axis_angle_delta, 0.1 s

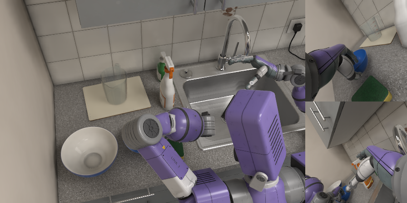R 492 -74 295, -17 96 -24, 89 25 38, 96, tips 15 -12 123, 21 106 124, 4 106 125, -13 107 122. L 438 242 78, 17 32 -93, -52 -78 -36, 36, tips 15 -21 124, 21 -72 125, 4 -72 125, -12 -72 122. Camera -269 437 1131, 64 -14 -76, -23 -97 0

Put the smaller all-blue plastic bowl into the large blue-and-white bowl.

right position: 0.0 0.0 0.0
left position: 0.3 0.4 -1.4; rotation: -0.20 -0.98 0.04 0.1; gripper: 3.6; thumb: 0.0 0.0 0.0; index: 0.0 0.0 0.0; ring: 0.0 0.0 0.0
